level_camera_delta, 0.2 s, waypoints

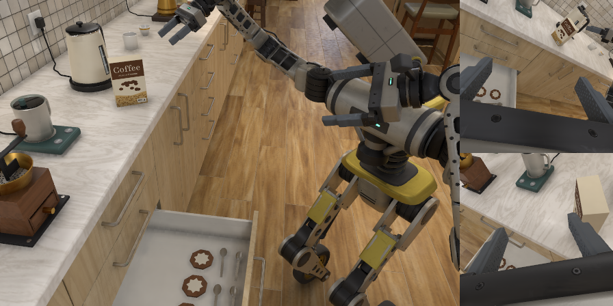R -190 365 1132, -73 52 -45, -51 2 86, 80. L 211 322 642, -83 35 44, 30 -39 87, 110. Camera 1137, 1 58 81, 100 -1 0

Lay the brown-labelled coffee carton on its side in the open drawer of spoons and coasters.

R458512525506506492500
